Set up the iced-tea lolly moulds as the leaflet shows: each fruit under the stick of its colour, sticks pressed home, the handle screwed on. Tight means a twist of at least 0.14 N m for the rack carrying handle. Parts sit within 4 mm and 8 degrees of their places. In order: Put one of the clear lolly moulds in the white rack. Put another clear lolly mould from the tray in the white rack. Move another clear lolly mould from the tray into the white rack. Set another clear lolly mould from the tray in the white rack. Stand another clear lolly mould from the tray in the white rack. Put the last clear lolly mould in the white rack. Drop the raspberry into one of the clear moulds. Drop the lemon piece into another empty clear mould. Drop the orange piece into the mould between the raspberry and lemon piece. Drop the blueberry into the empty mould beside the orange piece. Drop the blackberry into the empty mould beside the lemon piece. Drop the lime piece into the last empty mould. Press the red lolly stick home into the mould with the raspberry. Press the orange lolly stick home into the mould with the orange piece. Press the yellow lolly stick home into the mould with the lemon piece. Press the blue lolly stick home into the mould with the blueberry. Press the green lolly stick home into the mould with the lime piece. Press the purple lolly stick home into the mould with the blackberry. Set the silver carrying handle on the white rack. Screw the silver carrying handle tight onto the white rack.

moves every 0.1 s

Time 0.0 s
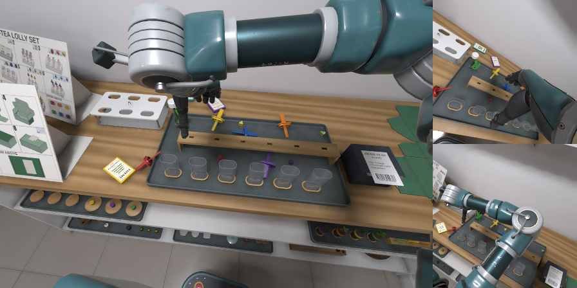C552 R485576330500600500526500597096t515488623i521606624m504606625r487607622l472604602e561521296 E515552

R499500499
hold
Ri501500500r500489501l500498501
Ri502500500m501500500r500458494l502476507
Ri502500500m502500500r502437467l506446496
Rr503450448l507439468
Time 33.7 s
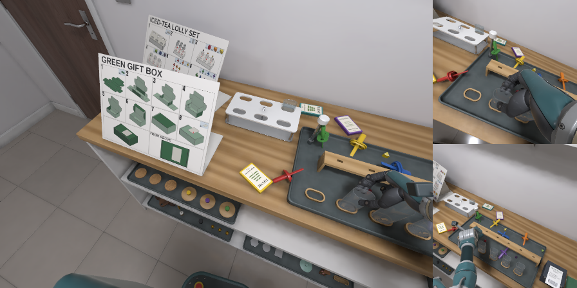C552 R593618299469594513539500592023t515527624i524565625m506565625r491540561l480539556e616552191 E515552

R496474502
R491466505r500500497l500500498
R485464511
R479466517r499501498l500501498
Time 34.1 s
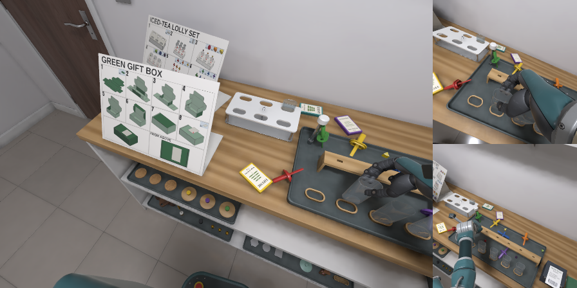C552 R590605301469594514540500592023t515527624i524565625m507565625r491540558l479539553e617552192 E515552

R475472523
R472479528
R471486531t502517495r500501499l500501499e509499544
R471492533
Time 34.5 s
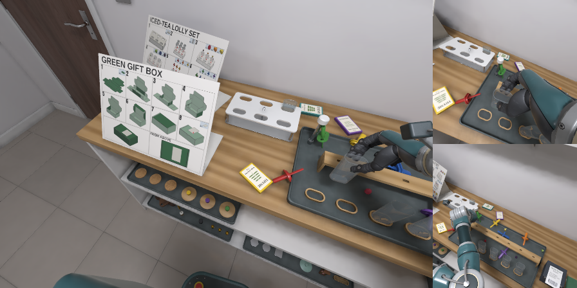C552 R580596312469594513539500592023t515527624i524565625m507565625r490541557l479541552e621554208 E515552

R470496533
R469498533r500502499l500501499
R469496533
R469495532
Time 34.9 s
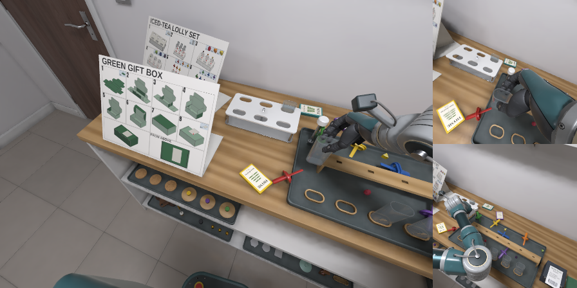C552 R568596326469594513539500592023t515527624i524565625m507565625r490543556l478542551e622555229 E515552

R469494532
R468495533
R468496533
R469498534
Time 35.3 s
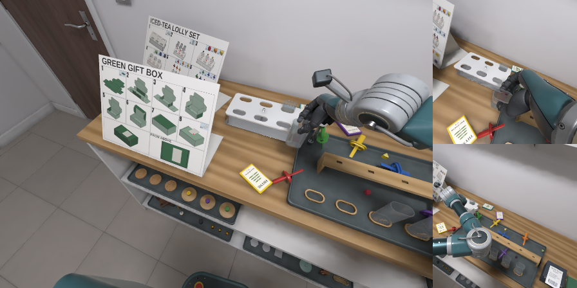C552 R555594340469594513539500592023t515527624i524565625m507565625r490543556l478542551e617557250 E515552

R471498535
R472499536
R473500536
R473500535
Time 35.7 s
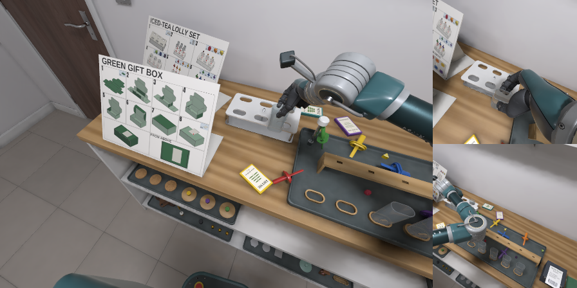C552 R544594356469594513539500592023t515527624i524565625m507565625r490543556l478542551e608557267 E515552

R474499534
R473497534
R472497534
R471498534
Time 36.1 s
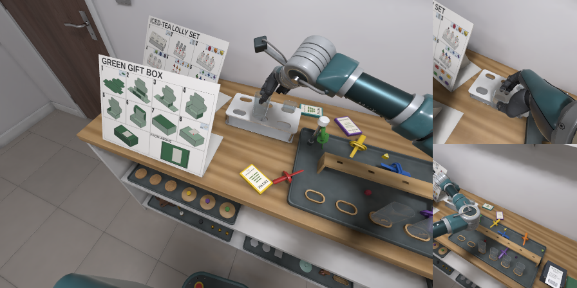C552 R533593370469594513539500592023t515527624i524565625m507565625r490543556l478542551e597557281 E515552

R471499534
R472499533
R477506527
R485519518e482489513
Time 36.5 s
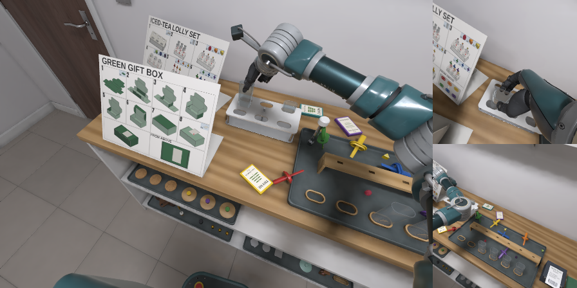C552 R523594384469594513539500592023t515527624i524565625m507565625r490543556l478542551e584557292 E515552

R492526509
R498522503
R498516499
R499507499
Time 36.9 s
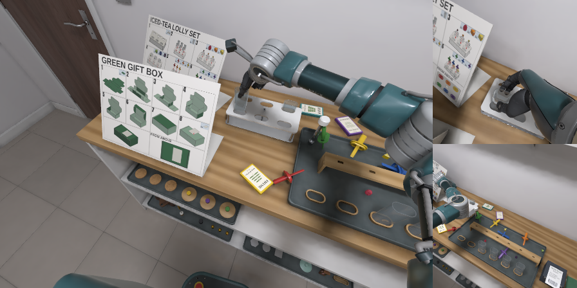C552 R521603387469594513539500592023t515527624i524565625m507565625r490543556l478542551e581556293 E515552

hold
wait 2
R499500499
R500501499
R500503499
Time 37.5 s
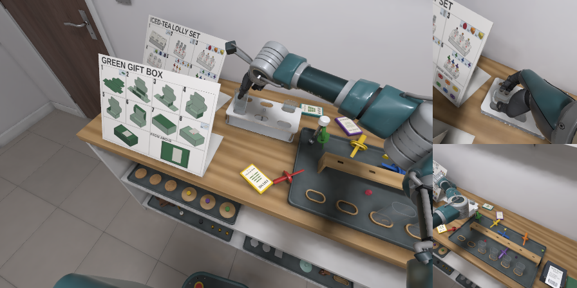C552 R521604387469594513539500592023t515527624i524565625m507565625r490543556l478542551e581556293 E515552

R500504499
R499505499
R499504499
R499504499
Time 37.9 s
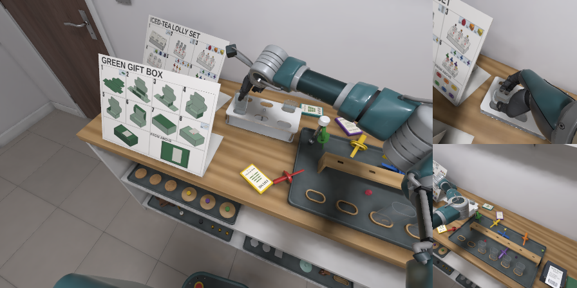C552 R521606387469594513539500592023t515527624i524565625m507565625r490543556l478542551e581557293 E515552

R499504500
R499503500
R499502499
hold
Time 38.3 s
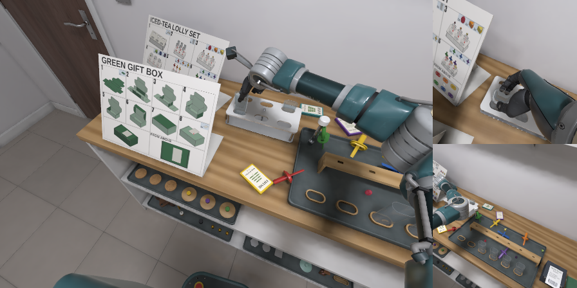C552 R522607387469594513539500592023t515527624i524565625m507565625r490543556l478542551e581558293 E515552

hold
hold
R498503499
R498507499
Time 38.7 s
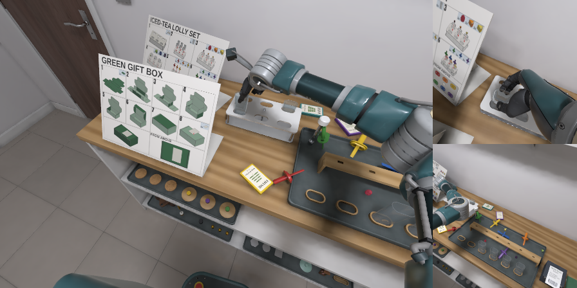C552 R522608387469594513539500592023t515527624i524565625m507565625r490543556l478542551e581558293 E515552

R498511500
R499513500
R500514500
R500513499
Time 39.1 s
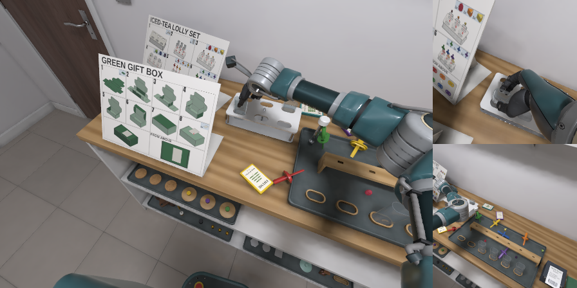C552 R522614387469594513539500592023t516527624i524565625m507565625r490543556l478542551e581561293 E515552

R499513499
R499513499
R500510499
R500507499
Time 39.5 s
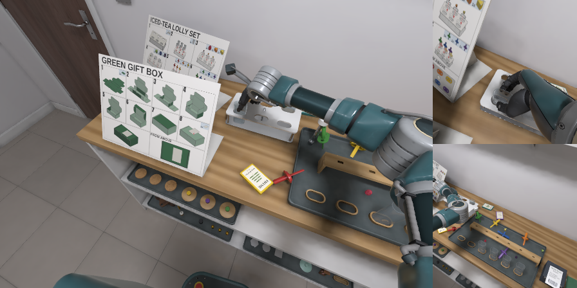C552 R522619387469594513539500592023t516526624i524565625m506564625r490543556l478542551e581564293 E515552

hold
R499501499
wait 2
Rt501509498i499495499m499496499
Rt500499500i500499500m500499500
Ri500501500m500501500
R499501499t500499500i500502500m500502500
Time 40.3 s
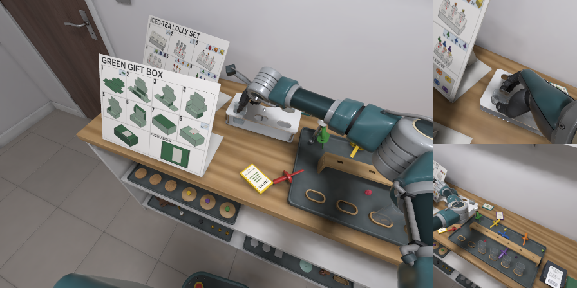C552 R522619387469594514539500592026t516524625i524565626m506565625r490543556l478542551e581564293 E515552

Rt500499500i500503500m500503500
Rt500498500i500503500m500503500
Rt500492500i500509500m500509500r500499504l500498503
Rt499488500i500513500m500514500
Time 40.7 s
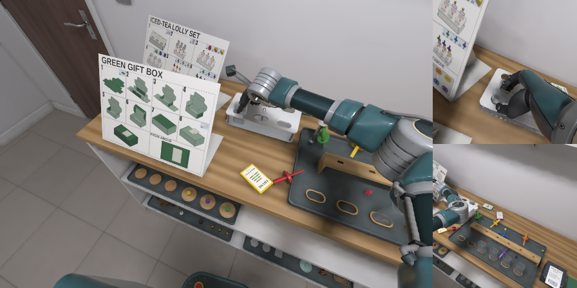C552 R522619387469594513539500592033t516521625i524570626m506570625r490542557l478542551e581564293 E515552

Ri500512500m500512500r500497504l501498506
Rr500499505l500500504
Rr500499505l500500502
Rr500500504l500500502
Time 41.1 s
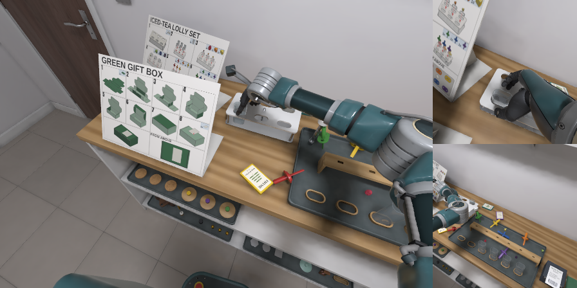C552 R522619387469594513539500592055t515511625i524582626m506581625r490540563l478540557e581564293 E515552

hold
Rr500500502
Rt500501500l501500501
hold
Rl500500501
Rl500499501
hold
R499494499
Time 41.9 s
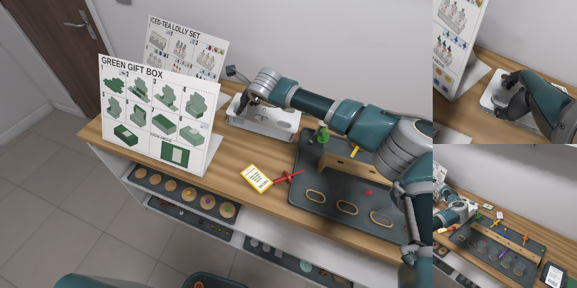C552 R522619387469594513539500592055t515512624i524582626m506582625r490540566l479539560e581564293 E515552

R498484500
R499473499
R502467496
R509469488
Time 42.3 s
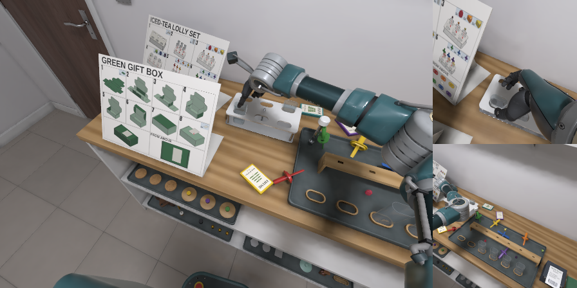C552 R523608386469594514540500592055t515512624i524582626m506582625r490540566l479539560e582559293 E515552

R517479477
R524488469
R526493465
R527495464
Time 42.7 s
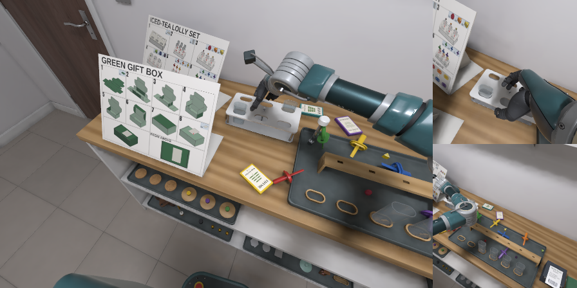C552 R533603373469594514540499592055t515512624i524582626m506582625r490540566l479539560e594556284 E515552

R529496464
R530495465
R529495465
R527495464
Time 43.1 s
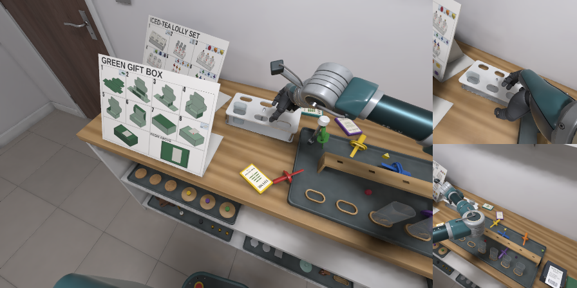C552 R545601359469594514540499592055t515512624i524582626m506582625r490540566l479539560e607555270 E515552

R528496464
R528497465
R528499465
R528499466
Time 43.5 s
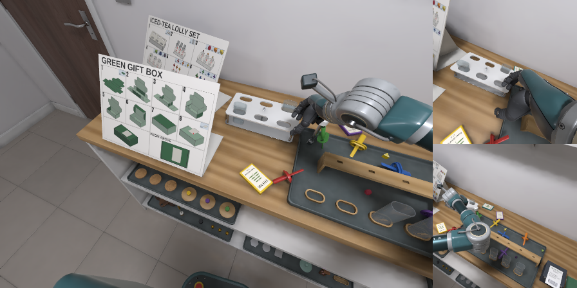C552 R558601344469594514540499592055t515512624i524582626m506582625r490540566l479539560e616555253 E515552

R529499467499500499500
R530500468
R530502468499500498500
R531503467
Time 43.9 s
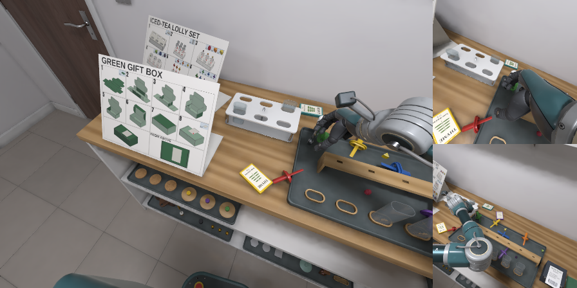C552 R571601331471595513540499592055t515512624i524582626m506582625r490540566l479539560e621555235 E515552

R531503467499500498500
R531503467
R530503468499500498500
R530502469499500498500
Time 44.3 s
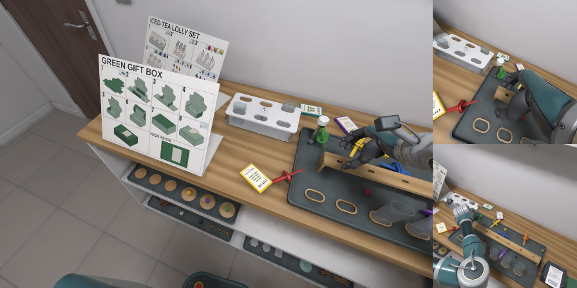C552 R584602318473596512540499592055t515512624i524582626m506582625r490540566l479539560e622554215 E515552

R529501469
R529501468499500498500
R529502468499500498500
R530503469499500498500e489500460
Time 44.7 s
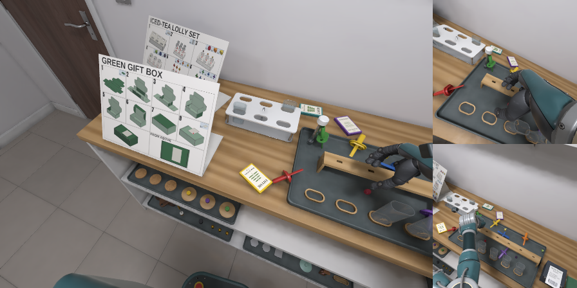C552 R597603305475596511540499592055t515512624i524582626m506582625r490540566l479539560e619553198 E515552

R532503469e488502462
R532504469499500499500
R530506470499500498500
R523516476
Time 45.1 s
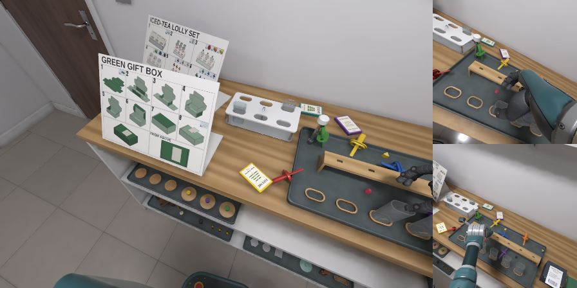C552 R610605293478597510540499592055t515512624i524582626m506582625r490540566l479539560e613552184 E515552

R512528486
R505532495
R501528499
R499517501
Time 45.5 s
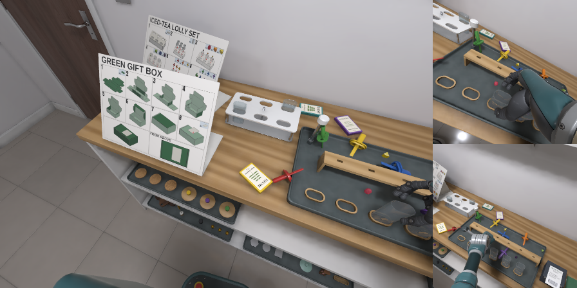C552 R613617290477597510540500592055t515512624i524582626m506582625r490540566l479539560e612551182 E515552

R499507501
R499501500
hold
hold
Rt500505500i500495500m500495500
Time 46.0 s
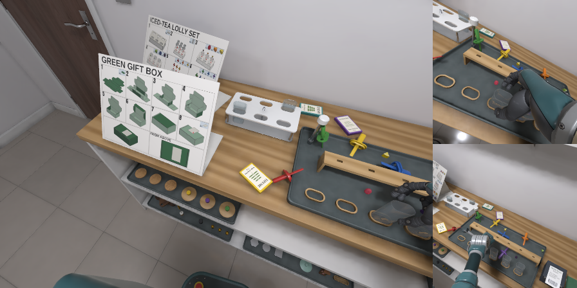C552 R613618290478597510540500592055t515512624i524582626m506581625r490540566l479539560e612551183 E515552

hold
Rt500505500i500495500m500495500
Rt500504500i500494500m500495500
Rt500504500i500494500m500495500
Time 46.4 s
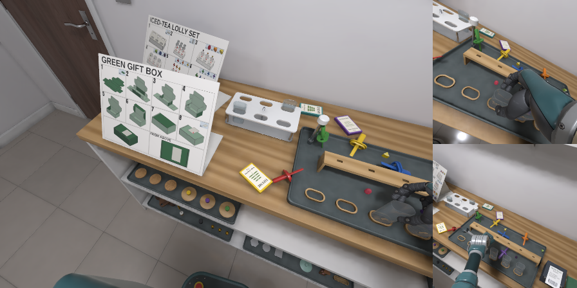C552 R613618290478597510540500592041t515518625i524574626m506574625r490540566l479539560e612551183 E515552

Rt500504500i500494500m500495500
Rt500504500i500494500m500495500
Rt500504500i500494500m500495500
Rt500505500i500494500m500495500
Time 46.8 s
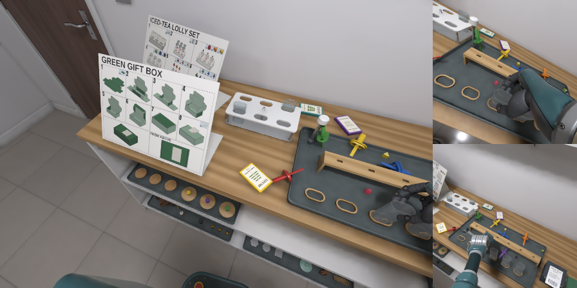C552 R613618290478597510540500592030t515523625i524567626m506568625r490540566l479539560e612551183 E515552

Rt500505500i500494500m500495500
Rt500505500i500493500m500495500
Rt500500499i499499500m500495500
Rt500508498i499496498m500498498r500500499
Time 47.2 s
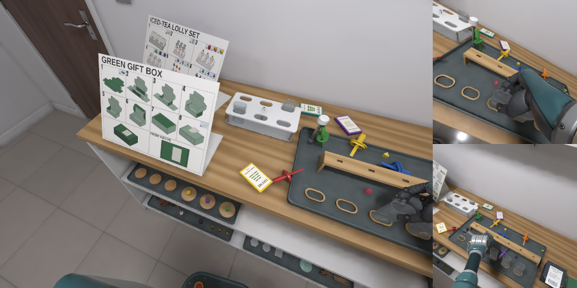C552 R613618290478597510540500592026t515523625i524563626m506564626r490540566l479539560e612551183 E515552

Rt501515496i498493497m500496497r500500497l500501498
Rt502521495i499490497m500494497l501500497
Rr500500497l501501497
Rt502518495r500500497l501501497
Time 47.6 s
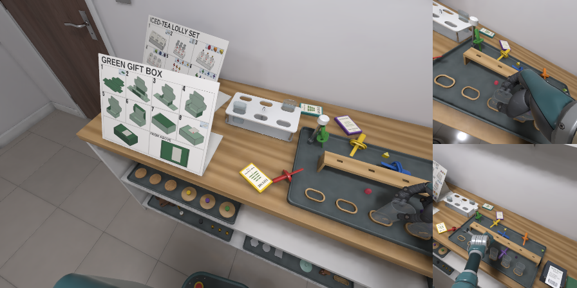C552 R613618290478597510540500592023t515526624i525563626m507565625r490540563l479540556e612551183 E515552

R498494500i498490497m499492497r500500497
R498484499r500500497l500500498e498504495
R496473502r500500497l500500498
R492465508
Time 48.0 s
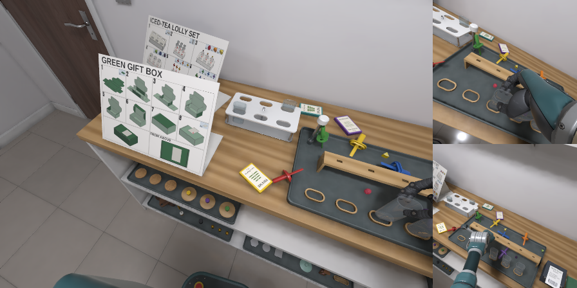C552 R612611291478597510540499592023t515526624i524564626m506565625r491540559l479540554e612553181 E515552

R484463514r500501497l500501498
R477465518
R473472520
R470479523r499501499l500501499
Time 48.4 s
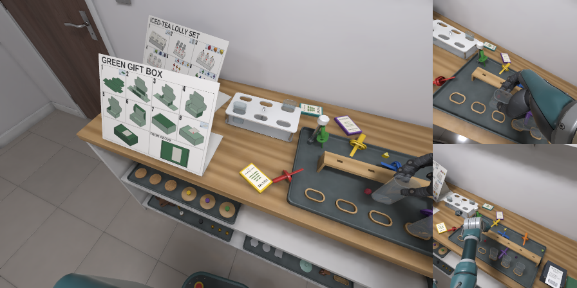C552 R602597300478597510540500592023t515526624i524564626m506565625r490541557l479541552e616553190 E515552

R468486526
R466492528
R465496529t503517496r500502499
R463498529
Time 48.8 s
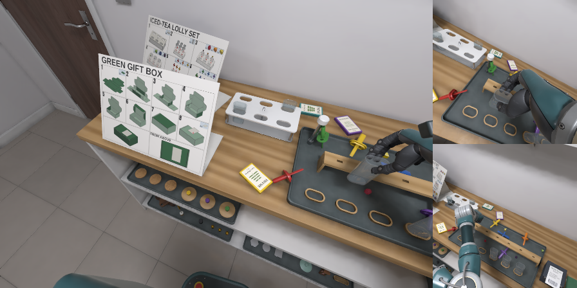C552 R590595310478597510540500592023t515526624i524564626m506564625r490543556l478542551e620553203 E515552

R463498530
R463497529
R463497529
R463497529
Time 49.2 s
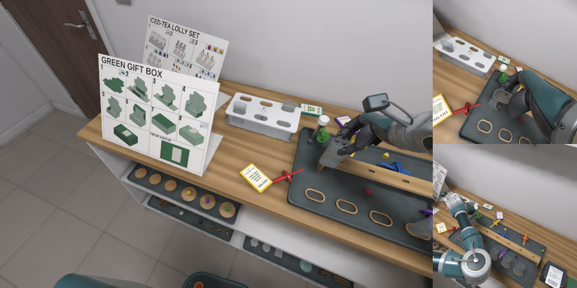C552 R575594323478597510540500592023t515526624i524564626m506564625r490543556l478542551e622554223 E515552

R464497529
R465497529
R466497529
R467498530
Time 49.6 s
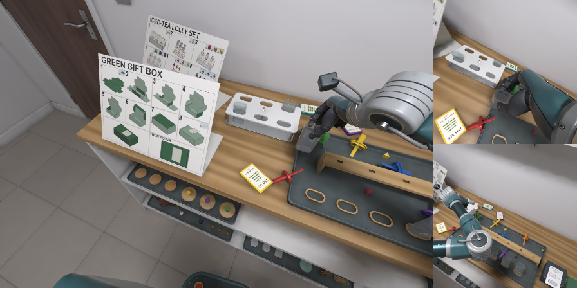C552 R561593336478597510540500592023t515526624i524564626m506564625r490543556l478542551e619555244 E515552

R470498533
R474498536
R478498539
R480500541
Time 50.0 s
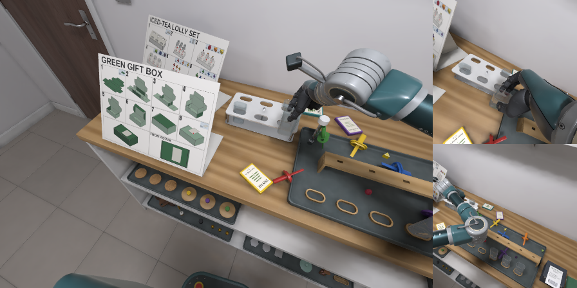C552 R551593351478597509540500592023t515526624i524564626m506564625r490543556l478542551e612555262 E515552

R481500543t501518495
R483500543
R483499543
R482498542
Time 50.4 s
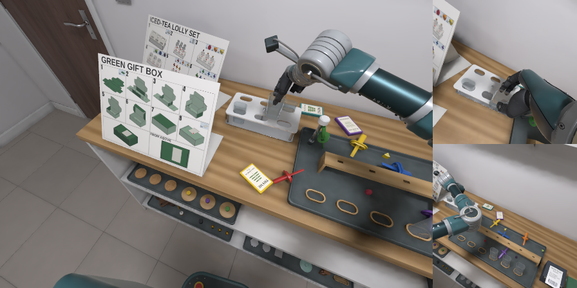C552 R544593370478597509540500592023t515526624i524563626m506564625r490543556l478542551e601555277 E515552

R481498542
R481499542
R481499542
R481498542
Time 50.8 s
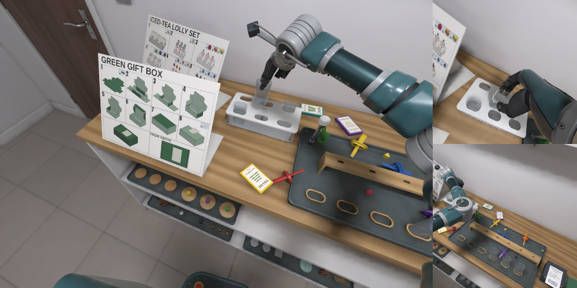C552 R537593387478597509540501592023t515526624i524563626m506564625r490543556l478542551e587555289 E515552

R482497542
R483498541
R486505535
R489517524e468498514
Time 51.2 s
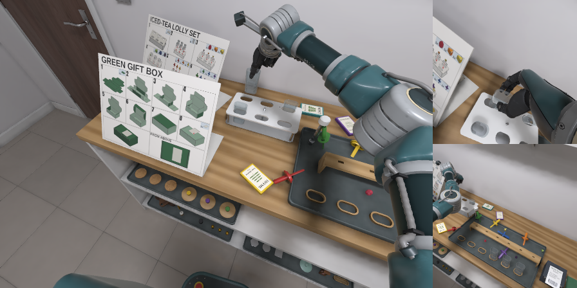C552 R531594403478597509540501592023t515526624i524563626m506564625r490543556l478542551e570554299 E515552

R493525512
R497523504
R499518499
R500508499
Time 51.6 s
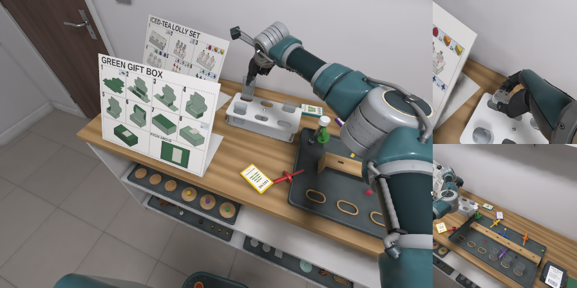C552 R530603405478597510540500592023t515526624i524563626m506564625r490543556l478542551e565556301 E515552

hold
hold
R498499498
hold
hold
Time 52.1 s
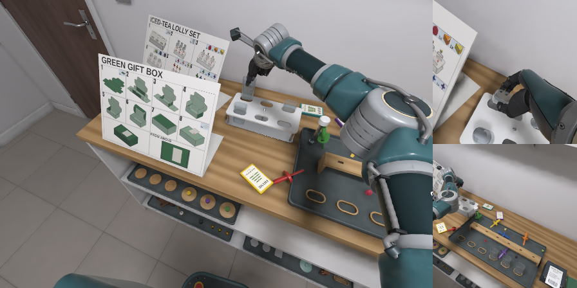C552 R530603405478597510540500592023t515526624i524563626m506564625r490543556l478542551e565556301 E515552

R499500500500501500500
R499500500500502501500
R499502500500502501500
R499503500500502501500
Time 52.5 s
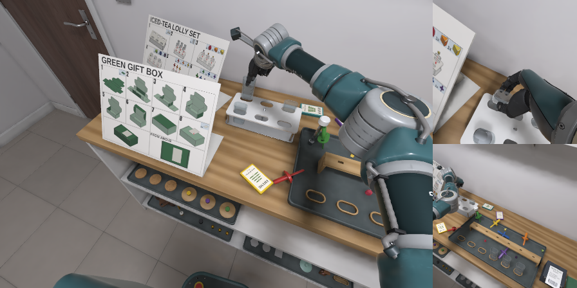C552 R530604406477597510542500591023t515526624i524563626m506564625r490543556l478542551e565557301 E515552

R499504499
R498503499
R498504499
R498505499
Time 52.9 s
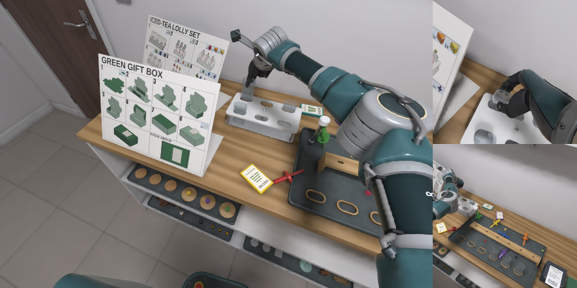C552 R530606406476597511543500590023t515526624i524563626m506564625r490543556l478542551e564557301 E515552

R499504499
R499502499
hold
hold
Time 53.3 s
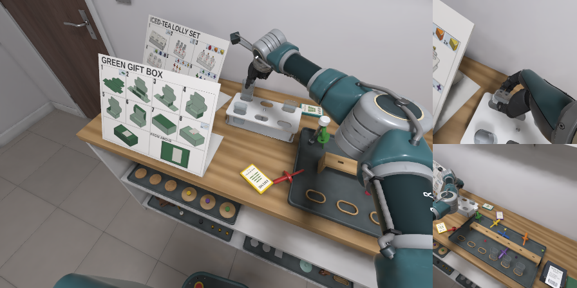C552 R530607406476597511543501590023t515526624i524563626m506564625r490543556l478542551e564558301 E515552

hold
R499502499
R499506499
R499510498
R499513498
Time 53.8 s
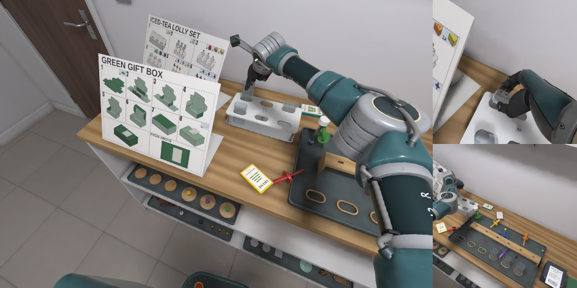C552 R530609406476597510543501591023t515526624i524563626m506564625r490543556l478542551e564559301 E515552

R499513499
R499513500
R498513499
R499513498
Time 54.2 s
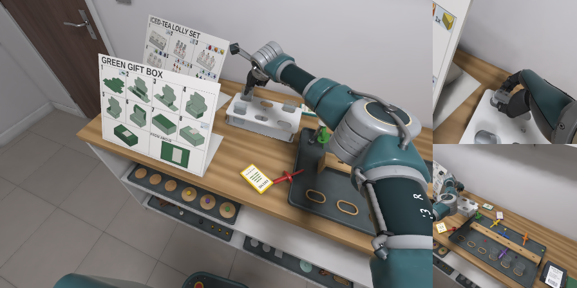C552 R530615406476597510543501590023t515526624i524563626m506564625r490543556l478542551e563562301 E515552

R499509498
R499506499
hold
hold
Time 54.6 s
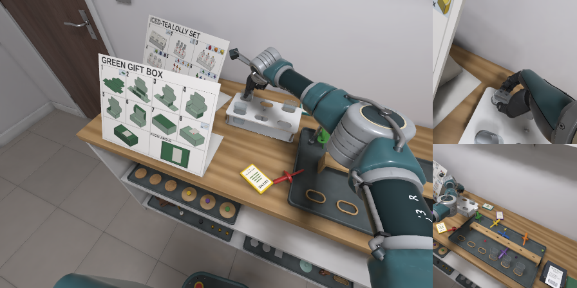C552 R530618406476597510543501590023t515526624i524563626m506564625r490543556l478542551e563564301 E515552

hold
Rt501509498i499495498m500497499
Rt499500500i500499500m500499500
Rt500499500i500501500m500501500
Rt500499500i500502500m500502500
